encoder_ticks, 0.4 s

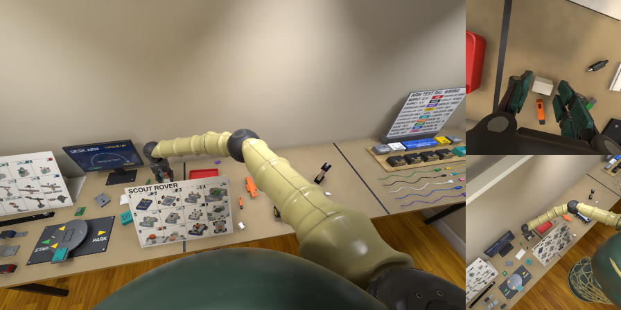R joints 75 -6 71 55 87 68 65, 789 250 814, 0 0 -100, 2 100 0, 50. Torso joints 827. Base. Camera 129 -14 1674, 66 -12 -74, -18 -98 0
2902,1979,2858,2672,3043,2819,2786,50,827,0,0,2048

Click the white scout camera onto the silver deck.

2894,1975,2854,2661,3039,2811,2782,50,827,0,0,2048
